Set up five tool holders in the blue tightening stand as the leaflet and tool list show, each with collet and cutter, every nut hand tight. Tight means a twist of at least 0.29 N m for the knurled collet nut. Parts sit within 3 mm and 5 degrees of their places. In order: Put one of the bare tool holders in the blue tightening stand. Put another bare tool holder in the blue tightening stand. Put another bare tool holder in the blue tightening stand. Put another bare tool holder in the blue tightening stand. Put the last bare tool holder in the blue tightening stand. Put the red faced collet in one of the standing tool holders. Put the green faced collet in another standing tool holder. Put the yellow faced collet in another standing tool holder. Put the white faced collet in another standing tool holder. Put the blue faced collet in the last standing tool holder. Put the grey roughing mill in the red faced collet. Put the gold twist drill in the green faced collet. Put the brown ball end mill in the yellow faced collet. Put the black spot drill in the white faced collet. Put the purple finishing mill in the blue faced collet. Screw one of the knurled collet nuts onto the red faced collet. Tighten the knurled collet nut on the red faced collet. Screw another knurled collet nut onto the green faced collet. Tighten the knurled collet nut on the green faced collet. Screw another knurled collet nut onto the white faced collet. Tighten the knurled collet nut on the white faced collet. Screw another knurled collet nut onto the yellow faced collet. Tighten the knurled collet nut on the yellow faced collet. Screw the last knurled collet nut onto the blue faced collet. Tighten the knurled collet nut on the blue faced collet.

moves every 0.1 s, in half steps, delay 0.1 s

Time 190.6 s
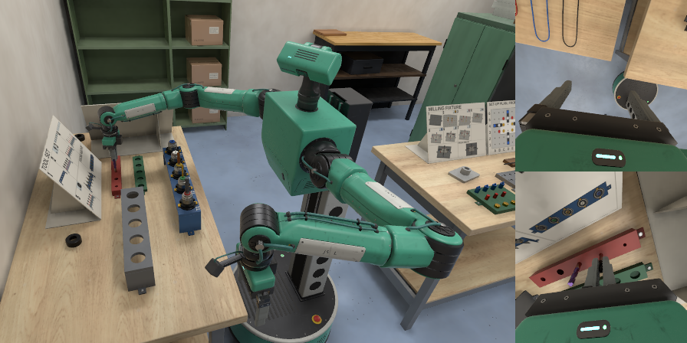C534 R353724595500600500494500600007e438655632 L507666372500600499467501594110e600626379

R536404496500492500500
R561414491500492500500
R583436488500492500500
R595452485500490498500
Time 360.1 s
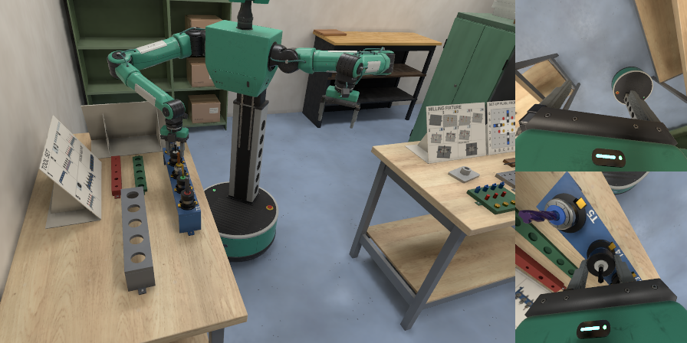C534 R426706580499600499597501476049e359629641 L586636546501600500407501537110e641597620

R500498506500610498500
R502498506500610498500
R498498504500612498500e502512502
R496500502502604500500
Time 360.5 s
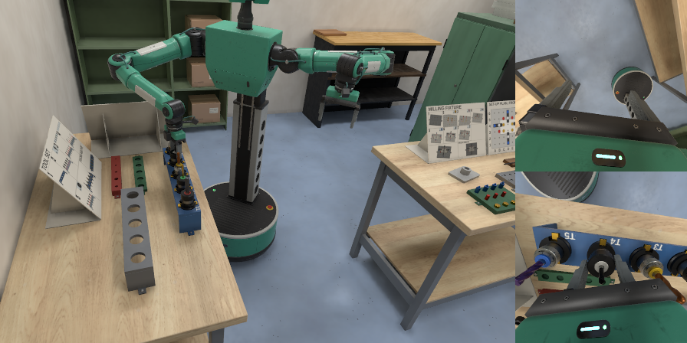C534 R426706580500600499550499413049e359633643 L586636546501600500407501537110e641596620

R494500504502568500500
hold
hold
hold
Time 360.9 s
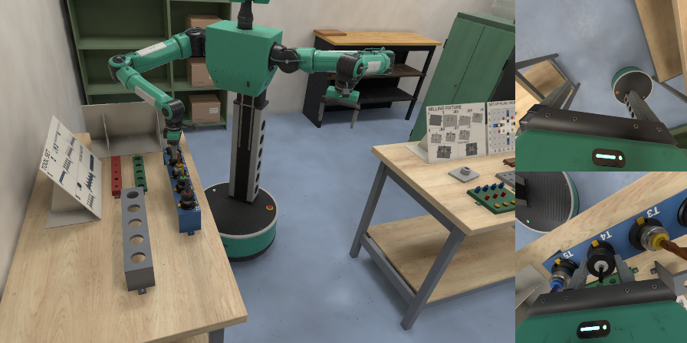C534 R426706580500600500503500400050e359634643 L586636546501600500407501537110e641596620

R498500506500502500510
hold
hold
hold
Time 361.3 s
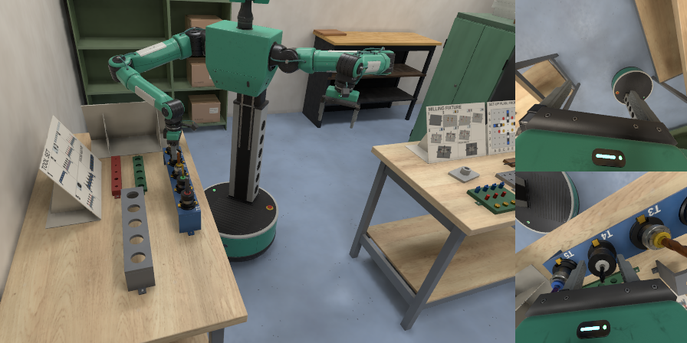C534 R426706581500600500502500400060e359634643 L586636546501600500407501537110e641596620

R500496500
R500482500
R500462502
R498430504
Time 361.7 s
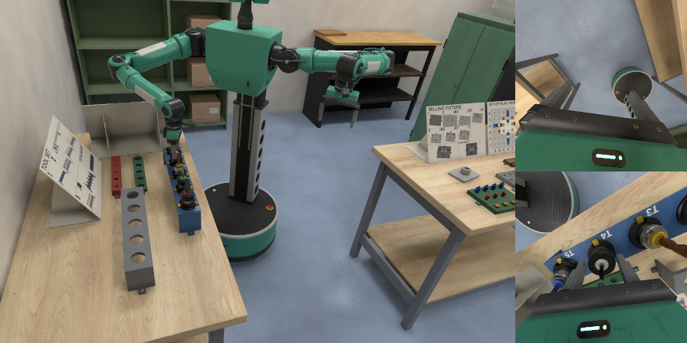C534 R426704580500600500502500400060e359634643 L586636546501600500407501537110e641596620

R494408506500496502500
R471408517500486504500
R446422529500476506508
R422448540500472508500
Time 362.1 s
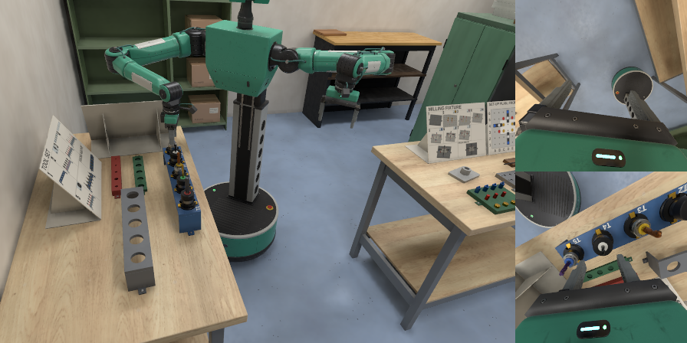C534 R422686582498600500509500400060e356625645 L586636546501600500407501537110e641596620

R405470547498472508500
R399482551498472508500e450474584
R399482551498470508500
R401482551498470508500
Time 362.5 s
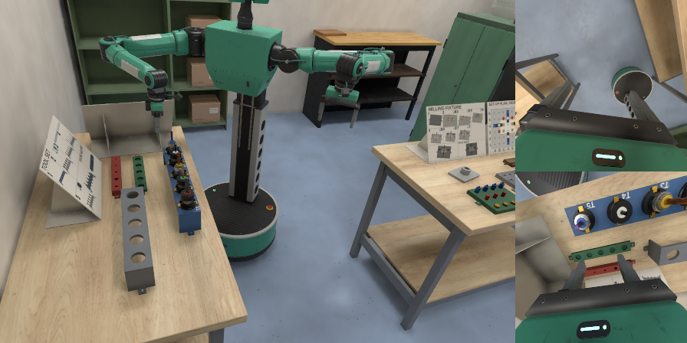C534 R402679592493600497530499405068e345619660 L585636546501600500407501537110e641596620

R401482551498472508500
R401482551498472508500
R399482549498472508500
R399482549496472508500
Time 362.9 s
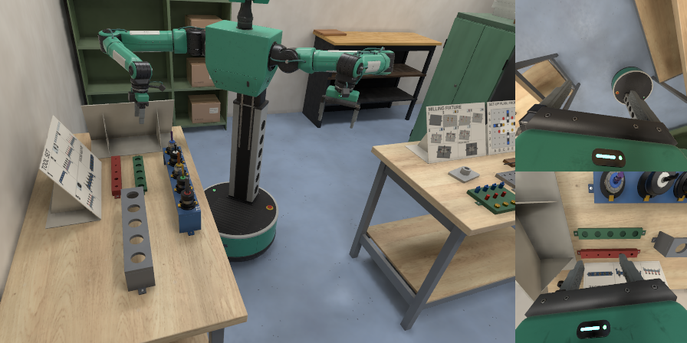C534 R381676603489599493550499413068e337616682 L586636546501600500407501537110e641596620

R401480549496472508500e487488599
R401480549496472508500e491486604
R403482549494472508500
R403482549494470506500
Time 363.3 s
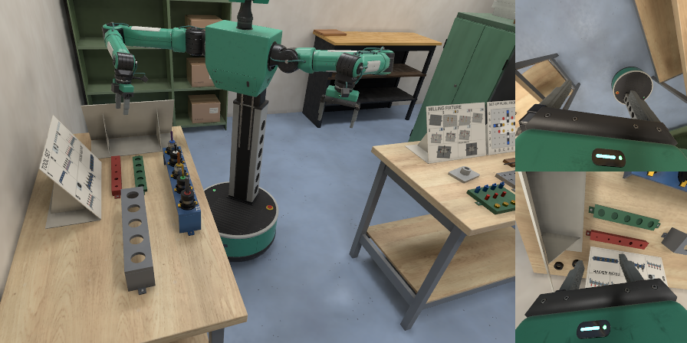C534 R360672613486598487567500426068e334613704 L586636546501600500407501537110e641596620

R403482549494470506500
R402486547494472506500
R402490545494472506500
R400492543494472506500
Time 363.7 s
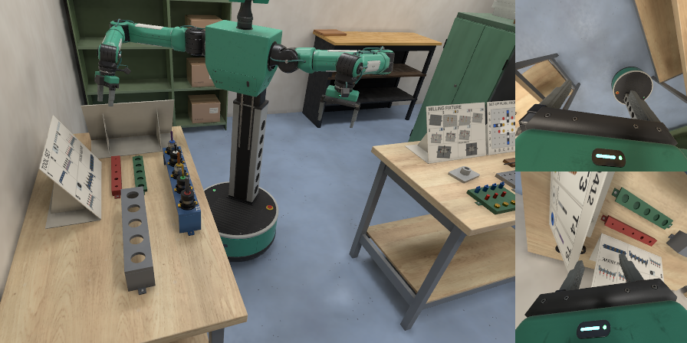C534 R339669623486597479581499442068e336613725 L586636546501600500407501537110e641596620

R398498541494472504500
R398508537492470504500
R400518533492470504500
R403530527492472504500
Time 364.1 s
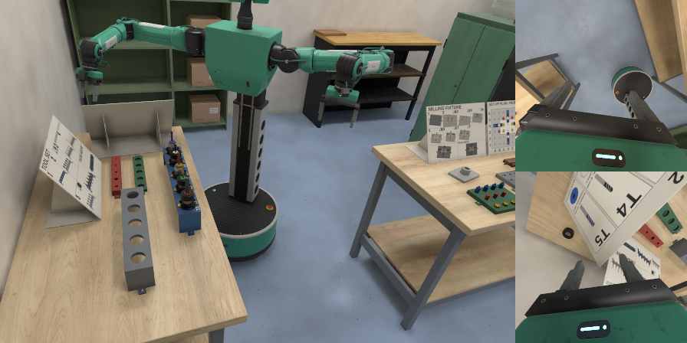C534 R317670631489595471592499461068e339613738 L585636546501600500407501537110e641596620

R405542519492472504500
R416560506492470504500
R430576494492470504500
R447588481492472502500
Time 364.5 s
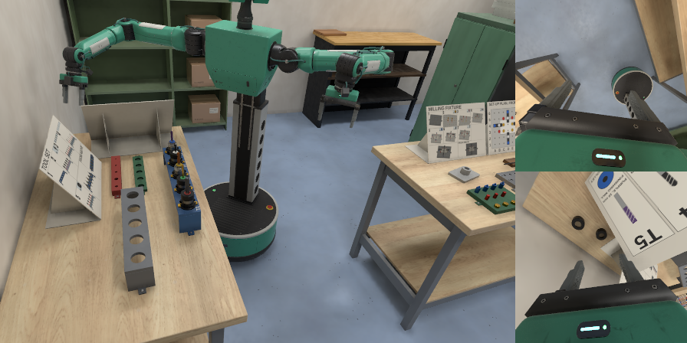C534 R297681634494593464598499482068e339614738 L585636547501600500407501537110e641596620

R461594472490472501500e481514439
R478600463490470501500
R490598457490472501500
R502602454492472500500
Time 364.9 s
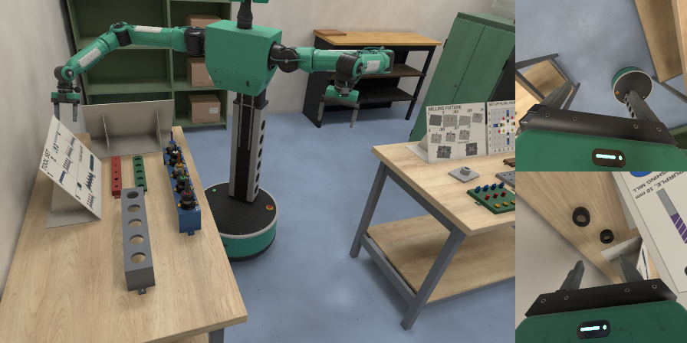C534 R289701628502590457600500503068e336617726 L585636546501600500407501537110e641596620

R511600450492472500500
R515594451492472500500
R516586455492474500500
R516564465494480500500e509550436
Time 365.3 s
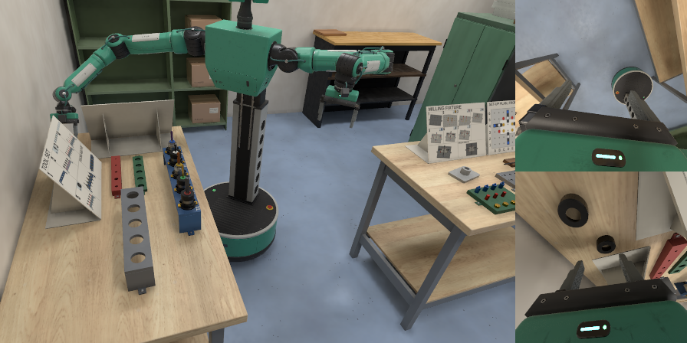C534 R290722617512588453597500524068e335628709 L585636546501600500407501537110e641596620

R513542479496488500500e506530452
R509522488498494500500e506520470
R504512494
R504506496
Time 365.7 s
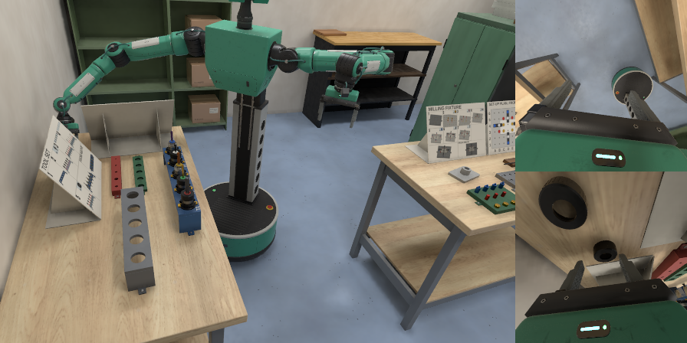C534 R292731613516586453595500532068e337636699 L585636546501600500407501537110e641596620

R502502498
hold
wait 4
R502498500
hold
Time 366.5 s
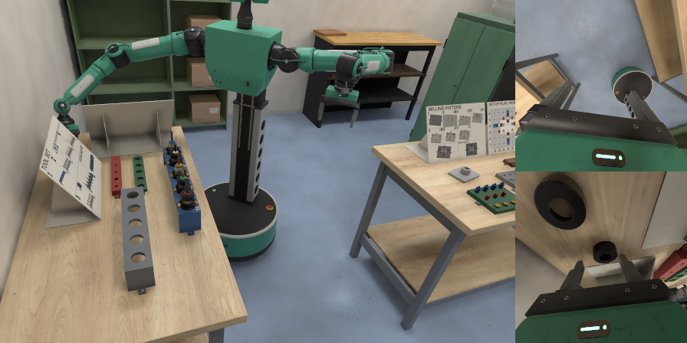C534 R292732612516587453595500532068e337637698 L585636546501600500407501537110e641596620

hold
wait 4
R506496508
R507496514
R507498516
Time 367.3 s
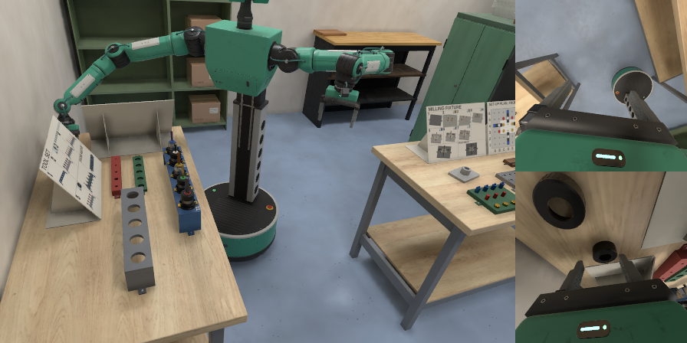C534 R293731612516587453595500532068e337636699 L585636546501600500407501537110e641596620

R507498512
R506498506
hold
hold
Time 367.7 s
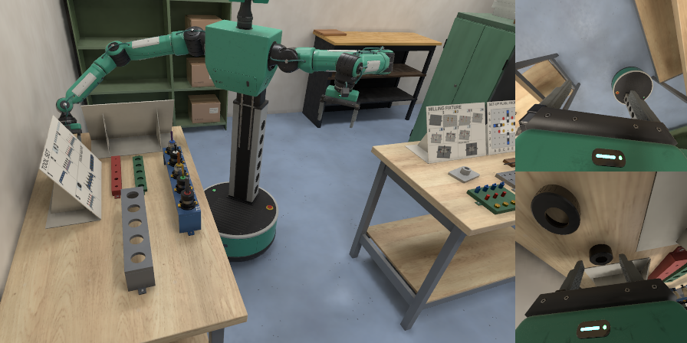C534 R294731614516587453595500532068e337635702 L585636546501600500407501537110e641596620

R506504498
R510510497
R510518493
R509522488
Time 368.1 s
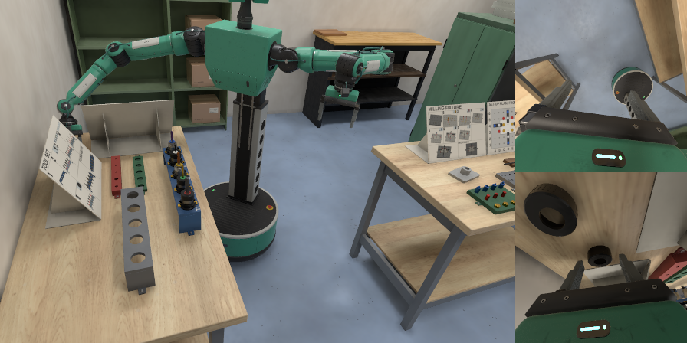C534 R295733614516587453595500532068e337636701 L585636546501600500407501537110e641596620

R507520488
R504512494
R502504498
hold
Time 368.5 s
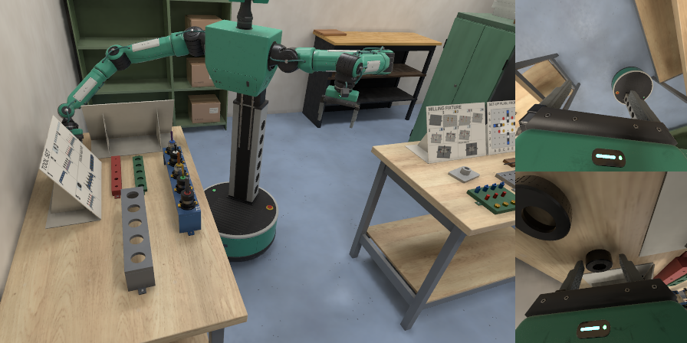C534 R296737612516587453595500532068e338639698 L585636546501600500407501537110e641596620

hold
R500498502500500500460
R500498502500500500460
R502498502500500500460
R502498502500500500490
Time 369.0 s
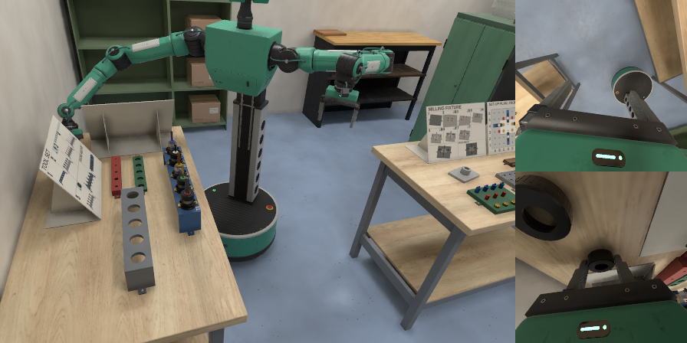C534 R296737612516587453595500532049e338639698 L585636546501600500407501537110e641596620

R502498502500500500490
R502498502500500500490
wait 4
R497484510500498500500
R495464520500496500500
R490436534498488500500
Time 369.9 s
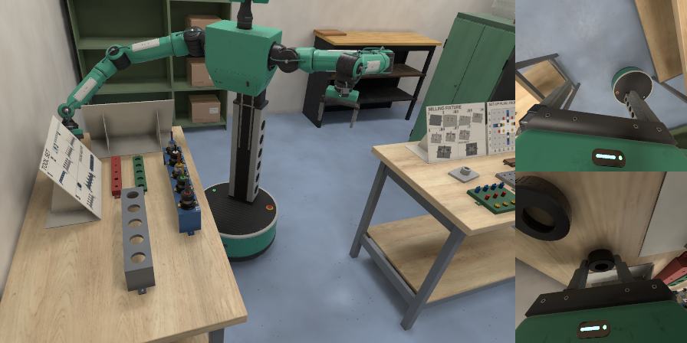C534 R296736612516587453595500532049e338639699 L585636546501600500407501537110e641596620

R490414546498482500500
R489400552500480500500
R491398554500478500500
R497396550500478500500
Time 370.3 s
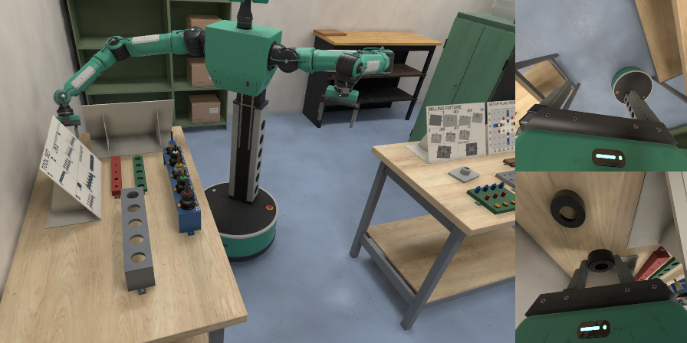C534 R294720621521587455591500542049e335629709 L585636546501600500407501537110e641596620

R502394546500478500500
R508392544500478500500
R514392541500478498500
R526392533500476498500
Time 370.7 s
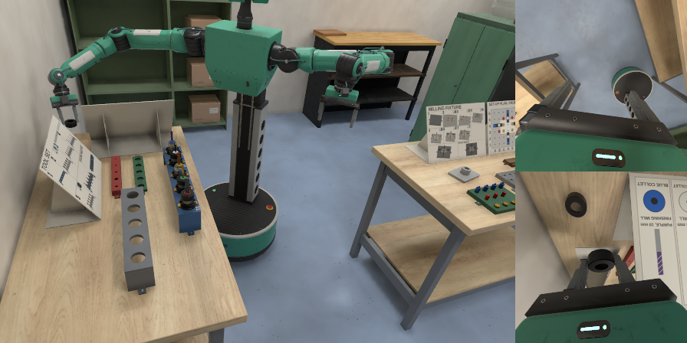C534 R294699631528587459583501556049e336621721 L585636546501600500407501537110e641596620

R537392526500476500500
R551398515500478500500
R566406501500478498500
R581420486500478498500
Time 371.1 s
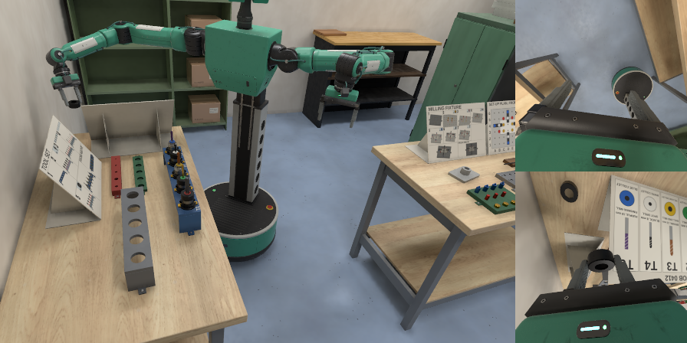C534 R301677636534587464572500569049e337615731 L585636546501600500407501537110e641596620

R589434474500478500500
R598450465500478500500
R600464457498478498500
R601476451498478498500e492496466 Le500496502
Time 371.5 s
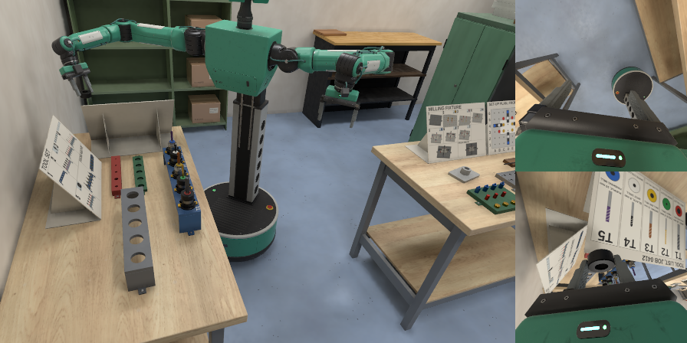C534 R319663631539587470560500580049e338614732 L585636546501600500407501537110e641596620

R599486449500478500500
R597492445500478500500
R595500445500478498500
R595504445500478498500
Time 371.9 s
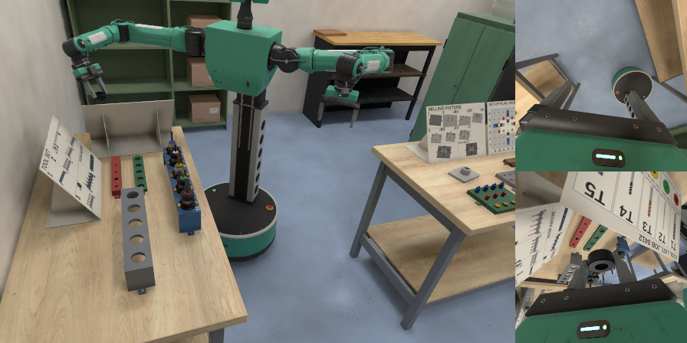C534 R340660620544587477547500588049e336614724 L585636546501600500407501537110e641596620

R595506445498478500500
R593508443498478500500e494500422
R593510443500478500500
R591512441500480500500
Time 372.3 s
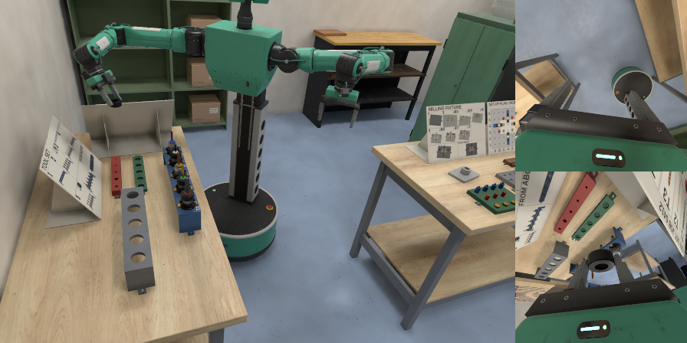C534 R361662607548587484531500595049e334615709 L585636546501600500407501537110e641596620

R591512441498480500500
R591512443498478498500
R589512444500478498500
R589512442500480500500e523504401
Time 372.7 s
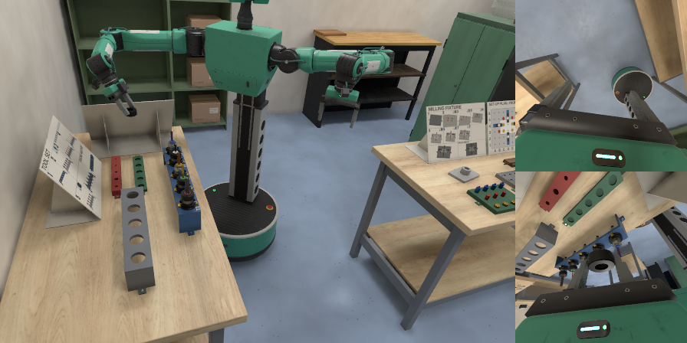C534 R380665593550587492515500599049e335617689 L585636546501600500407501537110e641596620

R591512443498480500500
R591512443498478500500
R589512442500478500500
R589512442500480500500
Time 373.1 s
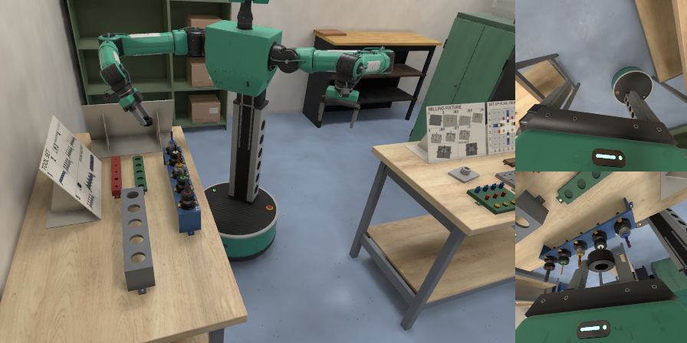C534 R400668580550587501499500600049e341619668 L586636546501600500407501537110e641596620

R589512442498480500500
R589512442498478500500e563508405
R587512444498478500500e569506407
R581520446498480500500e572512416
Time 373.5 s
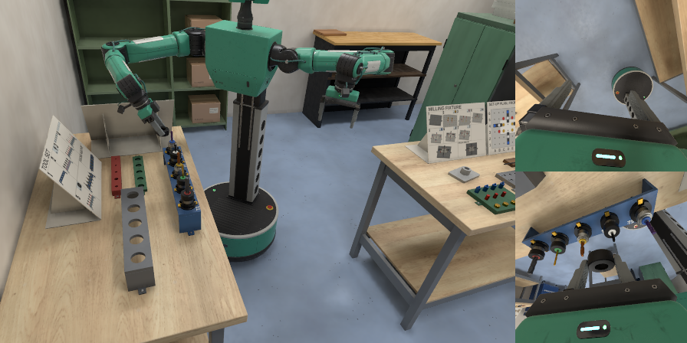C534 R419671567549587509483499599049e353621647 L586636546501600500407501537110e641596620

R570528453500482498500e572518426
R545534472500486498500
R518536491498490500500
R502526502
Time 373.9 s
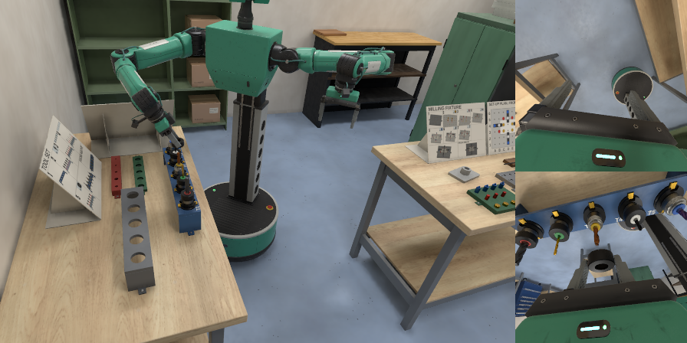C534 R435678557548586516470499595049e367624632 L586637546501600500407501537110e641596620

R498514504
R498506504
hold
hold
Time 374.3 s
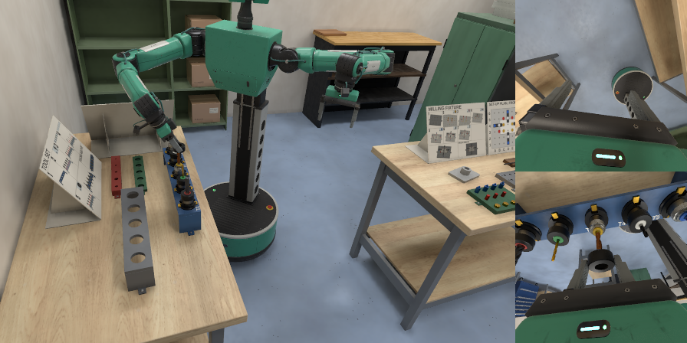C534 R435682557548587516468500595049e368626632 L585636546501600500407501537110e641596620

hold
hold
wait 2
R496498504
hold
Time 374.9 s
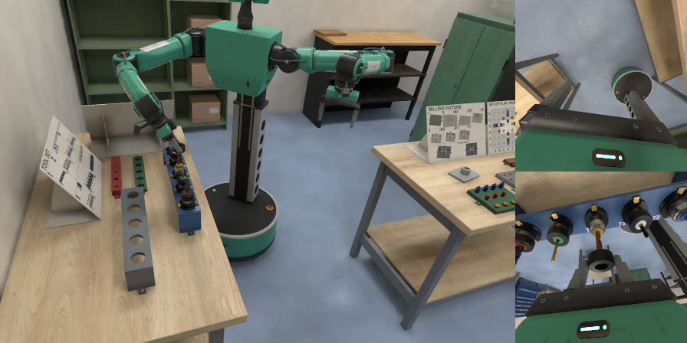C534 R435682557547587516468500595049e368626632 L586636546501600500407501537110e641596620

hold
hold
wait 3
R496510502
R494526502
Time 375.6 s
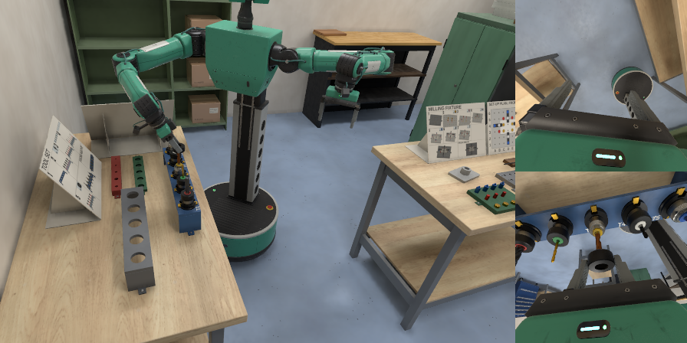C534 R434682557547587516468500595049e368626632 L586636546501600500407501537110e641596620

R496546502
R498558502
R500562504
R500558504
